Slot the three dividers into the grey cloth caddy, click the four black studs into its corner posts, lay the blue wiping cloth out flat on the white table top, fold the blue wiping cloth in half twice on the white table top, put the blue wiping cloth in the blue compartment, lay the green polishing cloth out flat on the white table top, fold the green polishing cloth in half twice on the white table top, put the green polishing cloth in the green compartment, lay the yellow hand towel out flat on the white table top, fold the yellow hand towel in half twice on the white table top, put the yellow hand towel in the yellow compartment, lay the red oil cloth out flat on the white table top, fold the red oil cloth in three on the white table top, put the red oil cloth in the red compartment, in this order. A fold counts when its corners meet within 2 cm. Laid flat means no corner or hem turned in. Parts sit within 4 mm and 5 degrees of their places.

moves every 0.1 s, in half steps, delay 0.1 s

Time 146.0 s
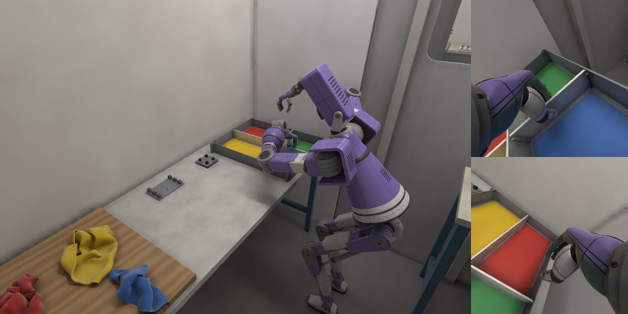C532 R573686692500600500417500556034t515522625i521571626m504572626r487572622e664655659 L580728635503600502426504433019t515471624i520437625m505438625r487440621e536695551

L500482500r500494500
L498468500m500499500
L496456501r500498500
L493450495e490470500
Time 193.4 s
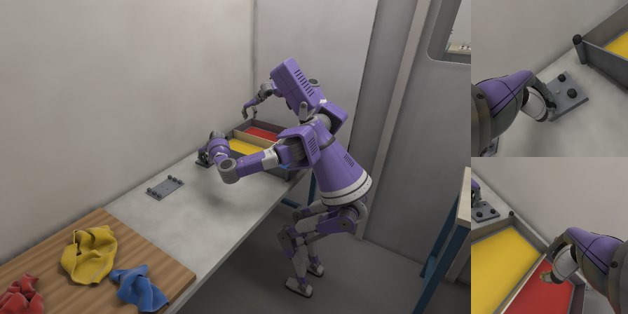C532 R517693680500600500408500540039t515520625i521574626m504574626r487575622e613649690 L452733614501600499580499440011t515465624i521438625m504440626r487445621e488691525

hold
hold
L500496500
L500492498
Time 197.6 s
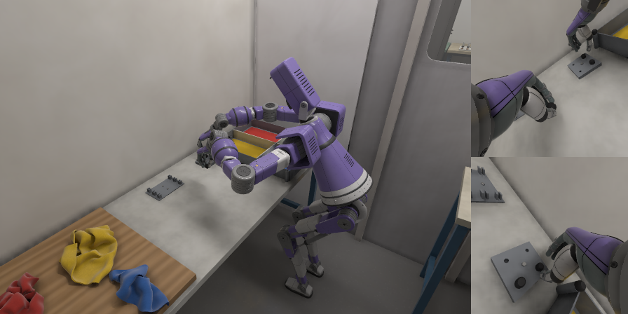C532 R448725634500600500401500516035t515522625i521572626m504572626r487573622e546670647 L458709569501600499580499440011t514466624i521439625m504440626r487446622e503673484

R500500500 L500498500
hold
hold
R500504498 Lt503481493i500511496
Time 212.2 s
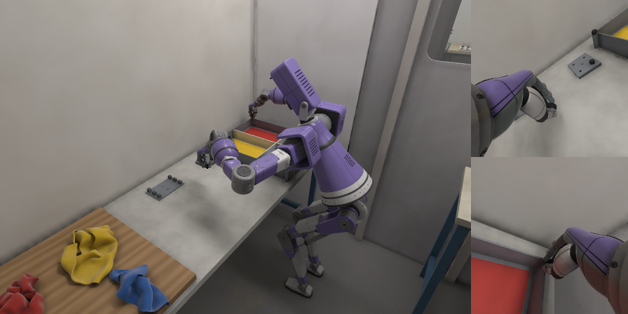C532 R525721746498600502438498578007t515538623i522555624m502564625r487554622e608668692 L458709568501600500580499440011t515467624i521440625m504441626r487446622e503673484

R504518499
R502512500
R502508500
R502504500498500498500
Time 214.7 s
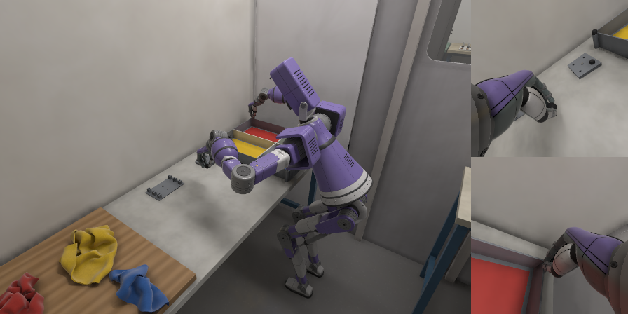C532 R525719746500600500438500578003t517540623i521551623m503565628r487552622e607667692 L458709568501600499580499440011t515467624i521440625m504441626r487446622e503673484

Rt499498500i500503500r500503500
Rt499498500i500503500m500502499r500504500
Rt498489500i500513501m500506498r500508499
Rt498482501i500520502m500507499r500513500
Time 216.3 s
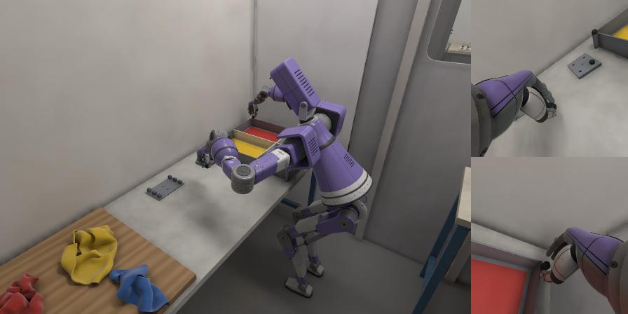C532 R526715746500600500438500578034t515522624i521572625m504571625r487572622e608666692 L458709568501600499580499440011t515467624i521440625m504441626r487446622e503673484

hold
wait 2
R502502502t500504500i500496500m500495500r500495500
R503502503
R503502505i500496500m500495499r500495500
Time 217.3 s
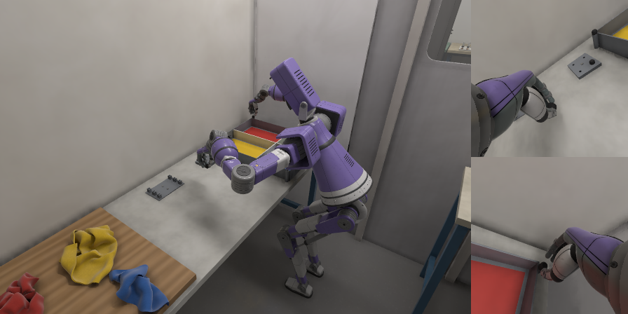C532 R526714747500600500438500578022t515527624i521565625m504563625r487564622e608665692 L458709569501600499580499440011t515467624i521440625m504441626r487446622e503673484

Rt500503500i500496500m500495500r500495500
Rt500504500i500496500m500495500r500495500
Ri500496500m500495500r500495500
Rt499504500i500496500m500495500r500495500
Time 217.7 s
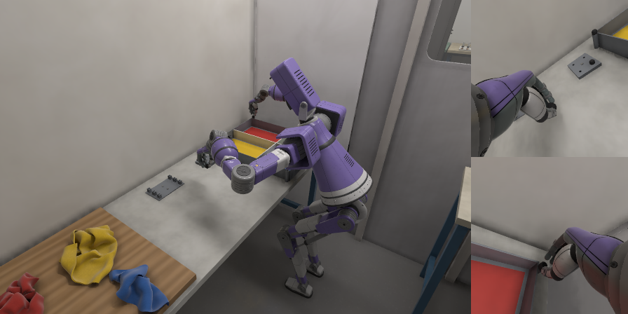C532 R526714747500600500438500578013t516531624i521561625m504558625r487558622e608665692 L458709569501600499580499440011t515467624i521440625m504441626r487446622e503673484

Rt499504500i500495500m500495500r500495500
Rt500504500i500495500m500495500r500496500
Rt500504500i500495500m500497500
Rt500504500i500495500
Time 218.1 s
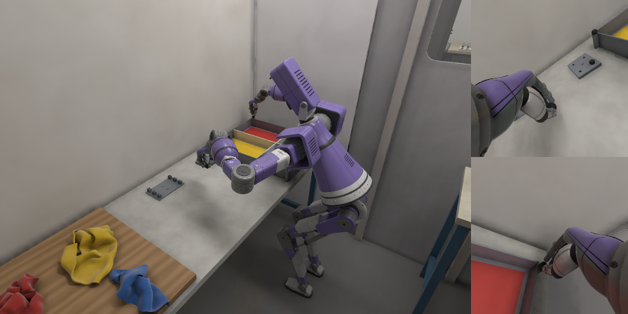C532 R526714747500600500438500578003t515535624i521555625m504552625r487552622e608665692 L458709569501600499580499440011t515467624i521440625m504441626r487446622e503673484

Rt500504500
R500502500t500504500
R500504500t500504500
R500506500t501507498i500495498m500498499
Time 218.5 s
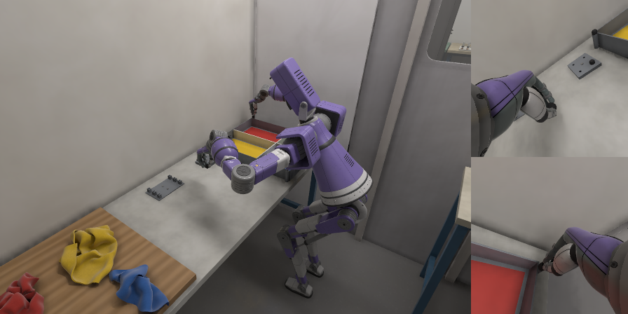C532 R526714747500600500438500578000t515539624i521551626m504551625r487551622e608665692 L458709569501600499580499440011t515467624i521440625m504441626r487446622e503673484

R500506498t502518492i499488495m500495497
R500506498t504530485i498481491m501491495
R500506500t505534481i498478489m501490495
R500506500
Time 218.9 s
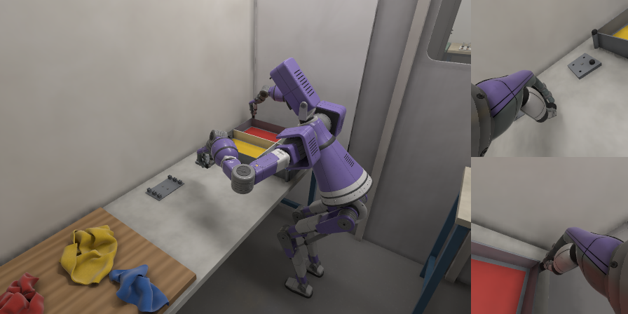C532 R526716747500600500438500578000t514544623i521551625m504549624r487551622e608666692 L458709569501600499580499440011t515467624i521440625m504441626r487446622e503673484

R500508500m500491495
R500510500
R502514500
R502518500
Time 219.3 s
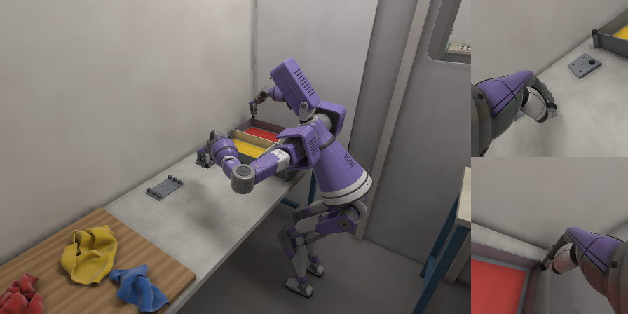C532 R526716747500600501438499578000t514546623i521550625m505549625r487551622e608666692 L458709568501600500580499440011t515467624i521440625m504441626r487446622e503673484

R504522499
R504526499
R506532499
R506536499i498479489
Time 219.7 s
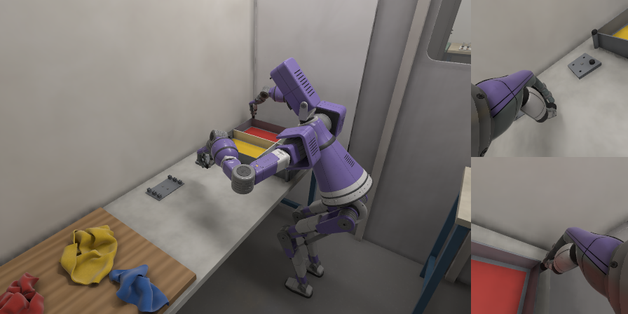C532 R526716747498600501438498578000t514546623i521550625m505549625r487551622e608666692 L458709568501600500580499440011t515467624i521440625m504441626r487446622e503673484

R506540499
R506544499
R506548499 Lt502482494i499513495
R507552496
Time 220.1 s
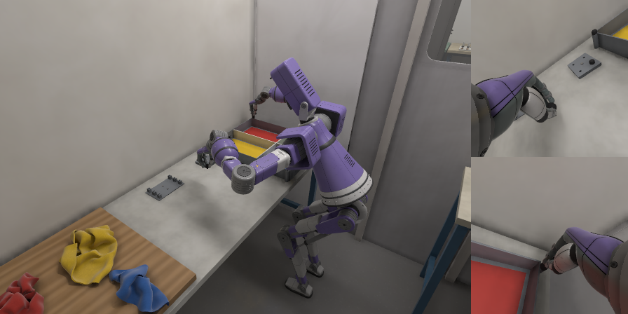C532 R526716747497600502438497579000t514546623i521549625m505548624r487551622e609667692 L458709568501600500580499440011t515467624i521440625m504441626r487446622e503673484

R507554496
R507556496
hold
hold
R507550496
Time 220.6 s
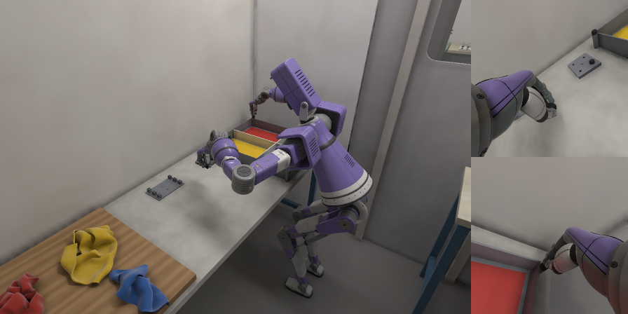C532 R526716747496600502438496578000t514546623i521549625m505548624r487551622e609667692 L458709568501600500580499440011t515467624i520440625m504441626r487446622e503673484

R505544497
R506534499
R506524501
R504512501
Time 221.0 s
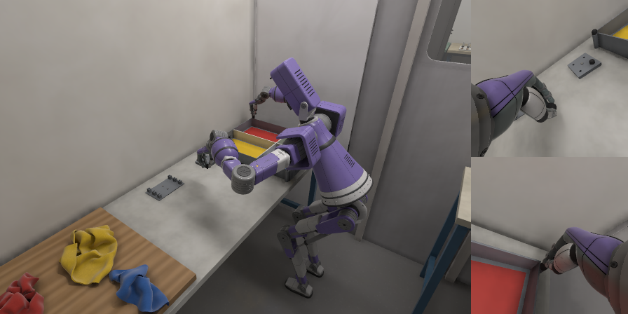C532 R526716747498600502438497578000t514546622i521550625m505549624r487551622e609667692 L458709568501600500580499440011t515467624i520440625m504441626r487446622e503673484

R502502502
R500496502
R500492502
R500492500
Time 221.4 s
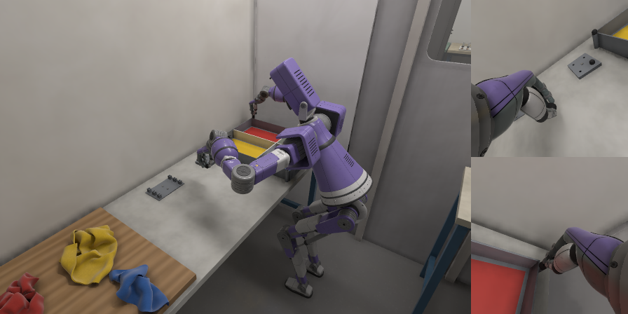C532 R526716748500600500438500579000t514546622i522550625m505549624r487551622e608667692 L458709569501600499580499440011t515467624i520440625m504441626r487446622e503673484

hold
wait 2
R498500500t505526485i497482490m500493495r500501500
Rt503512494i499493496m500499498r500504500
Rt501495500i499506500m499507500r500507500
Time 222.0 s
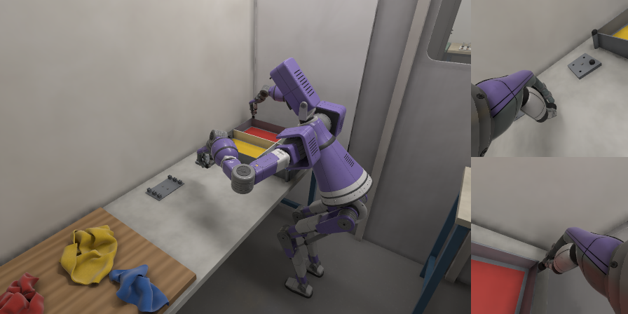C532 R526715748500600500438500578000t514547622i522550625m505549624r487551622e608666692 L458709569501600499580499440011t515467624i520440625m504441626r487446622e503673484

Rt501488502i499508500m499509501r500507500
hold
Rt500492502m500504501
R498500500t500493501i500505500m500505500r500505500
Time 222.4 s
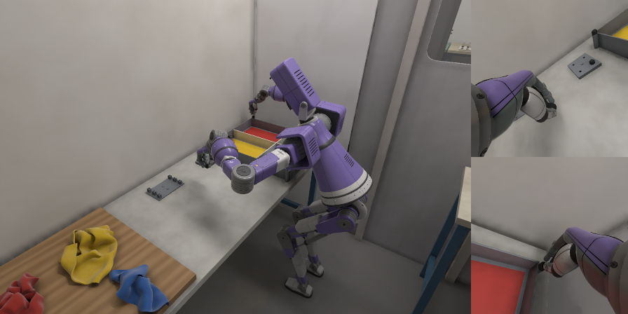C532 R526715748500600500438500578004t515538623i521558625m504557625r487558622e607666692 L458709569501600499580499440011t515467624i520440625m504441626r487446622e503673484

R498500498t500491501i499508500m500509500r500509500
R496504499t500494500i499505500m500505500r500505500
R496506501t500492500i500508500m500508500r500508500
R498510500t500494500e496496501
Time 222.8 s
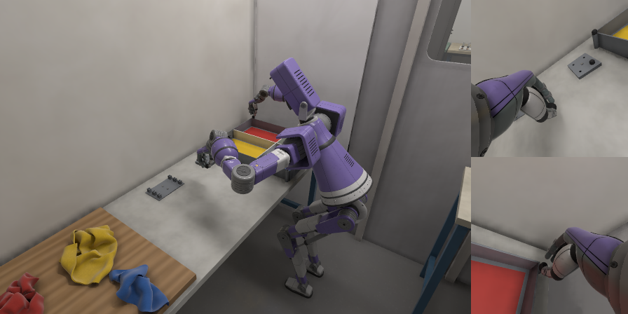C532 R526715748500600500438500578021t515529624i521565625m504565625r487566622e607666692 L458709569501600499580499440011t515467624i520440625m504441626r487446622e503673484

R500512500
R500512500
R500514500
R502516500
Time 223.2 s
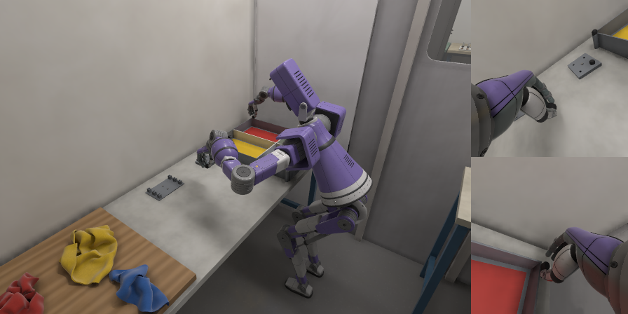C532 R525717748500600500438500578031t515524624i521570625m504570625r487571622e607666692 L458708569501600500580499440011t515467624i520440625m504441626r487446622e503673484

R500512500
hold
R498502500
hold
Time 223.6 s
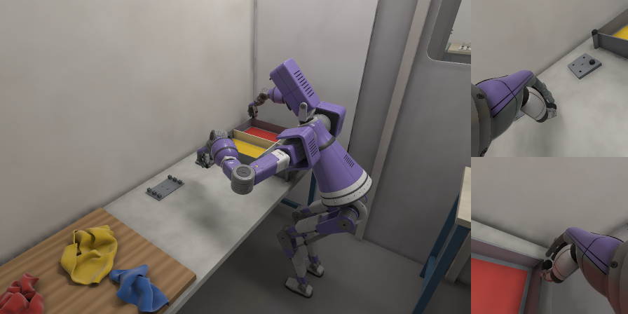C532 R525720748500600500438500578032t515523624i521570625m504570625r487571622e607667692 L458709569501600499580499440011t515467624i520440625m504441626r487446622e503673484

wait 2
Rt500506500i500496500m500496500r500495500
hold
Ri500496500m500496500r500495500
Rt500505500i500496500m500495500r500495500
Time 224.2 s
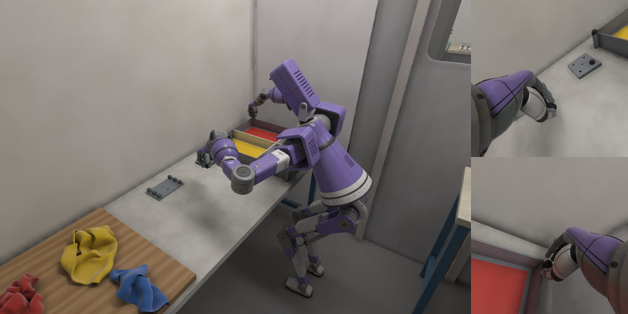C532 R525720748500600500438500578023t515528624i521567625m504567625r487567622e606667692 L458709569501600499580499440011t515467624i520440625m504441626r487446622e503673484

Ri500496500r500495500
Rt500504500i500496500m500495500r500495500
Rt500499500i500496500m500495500r500495500
Ri500496500m500495500r500495500
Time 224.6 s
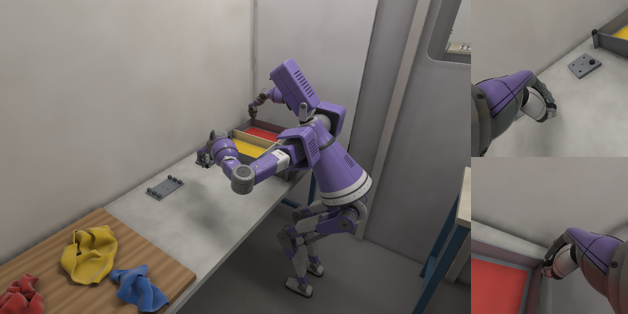C532 R525720748500600500438500578016t515530625i521562625m504561625r487561622e606667692 L458709568501600499580499440011t515467624i520440625m504441626r487446622e503673484

Ri500496500m500495500r500495500
Ri500495500m500501500r500494500
Rt500503500i500499500m500499500r500497500
Rt501510498i499497499m500497499
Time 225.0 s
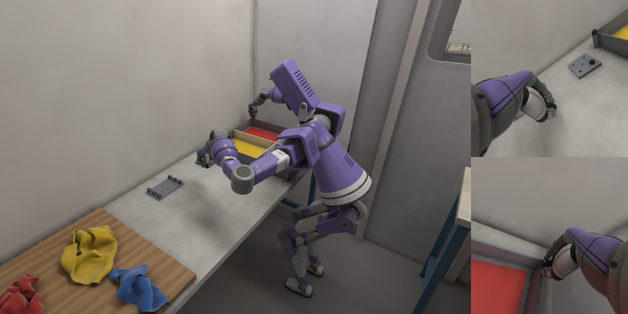C532 R525720748500600500438500578015t515529625i521558626m504559626r487554622e606667692 L458709569501600499580499440011t515467624i520440625m504441626r487446622e503673484

Rt501515496i499494497m501495498
Rt501513496
Rt501513496i500492497m501494498r500498500
R500500500m500494498
hold
R500498498
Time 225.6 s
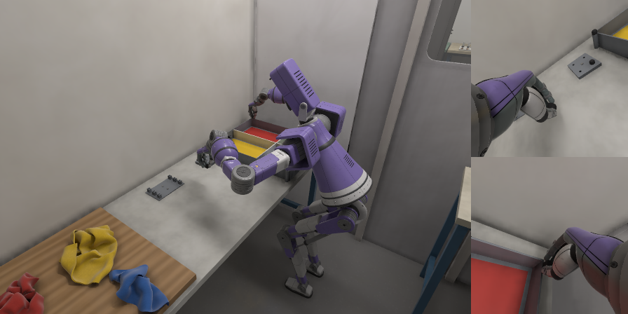C532 R525720748500600500438500578012t515532624i522558625m504559626r487552622e606667692 L458709569501600499580499440011t515467624i520440625m504441626r487446622e503673484

R500494498
R500494498
R500492498t501514496i499491497m500493497
R500490498t501516495
R500490500t501517494i499490496m501492496
R500490500
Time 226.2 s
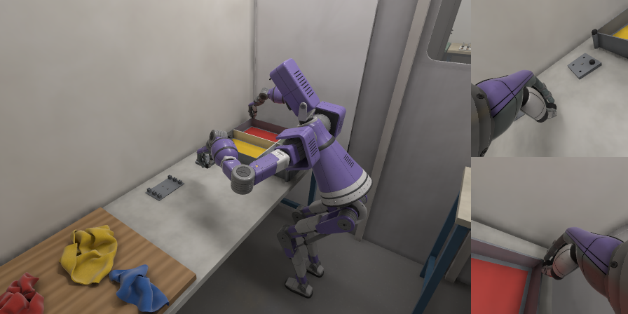C532 R525720747500600500438500578011t515532624i522558625m503559626r487552622e607667692 L457709569501600499580499440011t515467624i520440625m504441626r487446622e503673484

Rt501514496i499491497m501492497
Rt500512497i499493498m500493497
R500502500
hold
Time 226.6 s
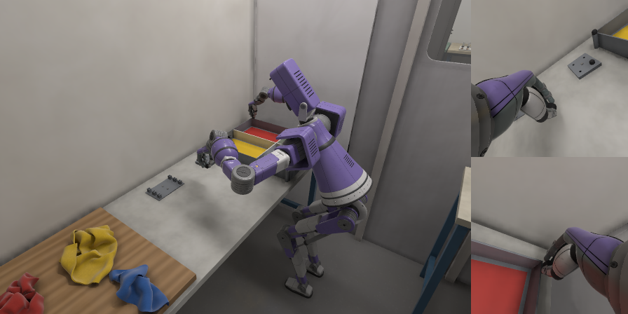C532 R525718747500600500438500578011t515532624i521558625m503558626r487552622e607667692 L458709569501600499580499440011t515467624i520440625m504441626r487446622e503673484

Rt501518494i499491497m501492497
R500498500t501520493i499489496m501492496
R500494502t501521493m501491496
R502492502
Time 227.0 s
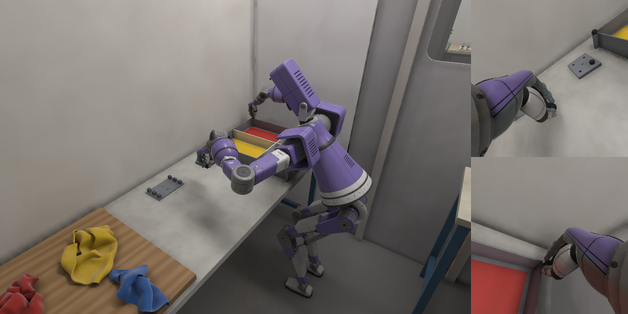C532 R525718747500600500438500578011t515532624i521558625m503558626r487552622e607667692 L458709569501600499580499440011t515467624i520440625m504441626r487446622e503673484

R502492502i499488496
R502492500
R500492500
R500494500
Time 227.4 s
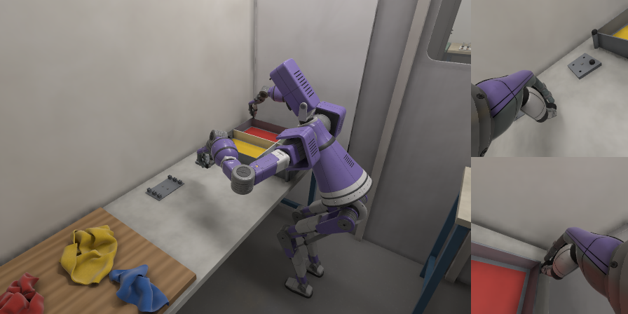C532 R526716748500600500438500578011t515532624i521558626m503558626r487552622e607666692 L458709569501600499580499440011t515467624i520440625m504441626r487446622e503673484

hold
hold
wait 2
R500504500
R498506500
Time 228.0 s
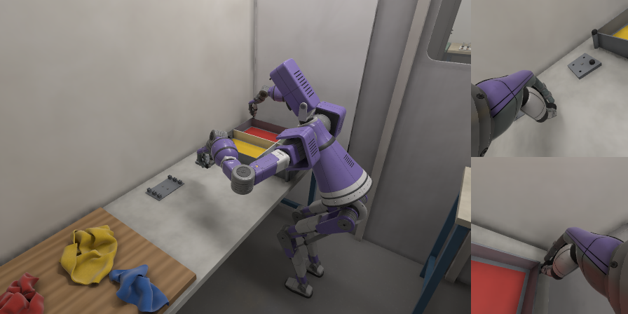C532 R526716748500600500438500578011t515532624i521558626m503558626r487552622e607666692 L458709569501600499580499440011t515467624i520440625m504441626r487446622e503673484

R498508502
R500510500
R500510500
R500508502
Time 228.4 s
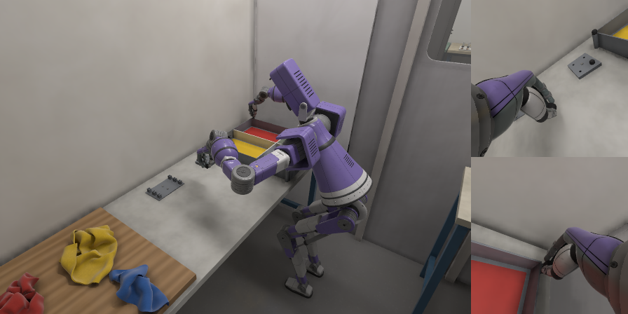C532 R525718748500600500438500578011t515532624i521558626m503558626r487552622e607667692 L458709569501600499580499440011t515467624i520440625m504441626r487446622e503673484

R502510502
R502512502t500523492i500487495m501489495
R501516504t501526490i499486494
R500508502t500523492i499487495
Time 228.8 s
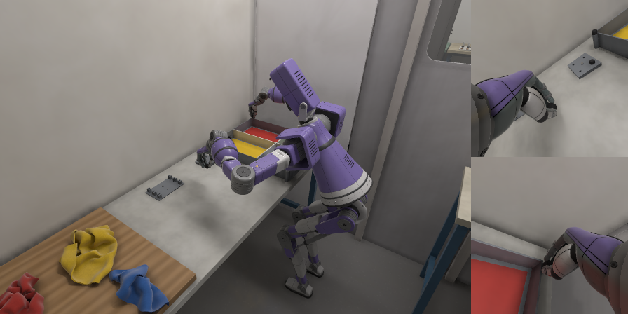C532 R525719748500600500438500578010t515532624i521557626m503558626r487552622e607667692 L458709568501600499580499440011t515467624i520440625m504441626r487446622e503673484

R502504502t501526490i499487494
Rt501528489i499485494m502488494
Ri499485494
hold
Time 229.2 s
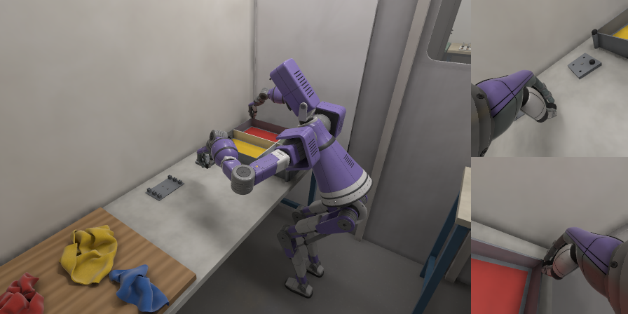C532 R525720748500600500438500578010t515532624i521557625m504558626r487552622e606668692 L458709568501600500580499440011t515467624i520440625m504441626r487446622e503673484

hold
Rt500515495i499492497m500494497
Rt499500500i499500500m499500500
Rt500499500i499501500m500501500r500501500
Rt500499500i500502500m500502500r500502500
R502500502i500500499m501500500r500501500
Rt499500500i500500499m500501500r500502500
R500498502t499494500i500507500m500507500r500509500
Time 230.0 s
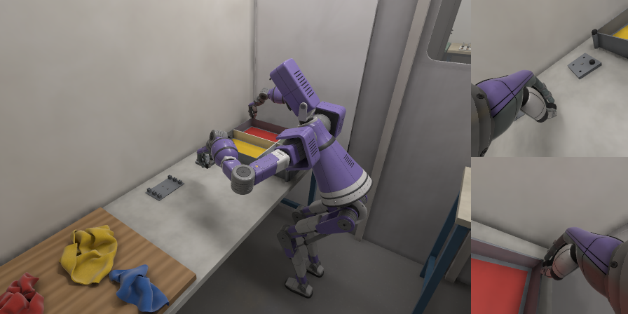C532 R525720748500600500438500578015t516530625i521560625m504560626r487553622e607668692 L458709569501600499580499440011t515467624i520440625m504441626r487446622e503673484

Rt499491499i500511500m500510499r500518500
Ri500511500r500515500
Rt500498500i500504500r500508500
Rt500502500
